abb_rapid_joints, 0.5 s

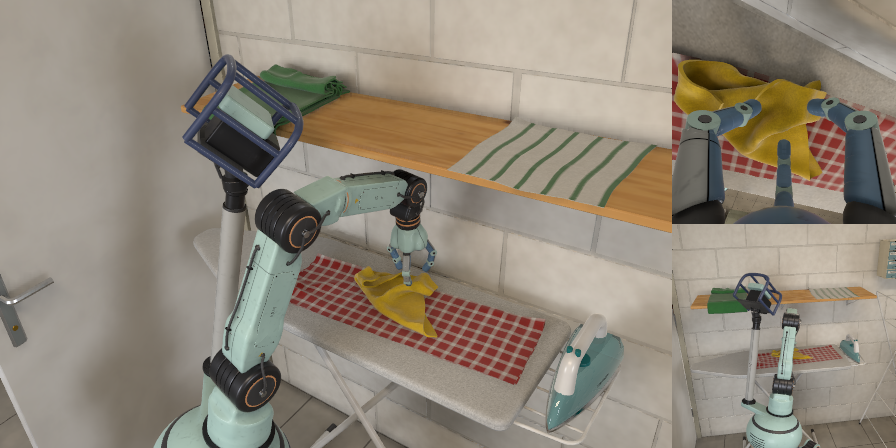R joints -35 4 92 -5 68 88, 403 255 948, 5 9 -99, 61 -79 -4, 61, tips 0 -38 146, 33 19 147, -34 20 146. Torso joints 73. Camera 116 -1027 1866, 7 86 -50, 99 -12 -7
MoveAbsJ [-34.6,3.8,92.3,-5.4,67.6,87.8], vmax, fine, tool0;
g_MoveTo 60.7;
Set_thumb [0.0,-37.7,146.5];
Set_index [33.3,19.2,146.7];
Set_middle [-33.6,19.5,146.4];
Set_torso [72.8];

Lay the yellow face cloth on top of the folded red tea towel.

MoveAbsJ [-39.0,0.4,96.3,-5.3,64.0,92.0], vmax, fine, tool0;
g_MoveTo 54.7;
Set_thumb [0.0,-35.7,146.3];
Set_index [31.1,17.6,146.8];
Set_middle [-31.5,17.9,146.5];
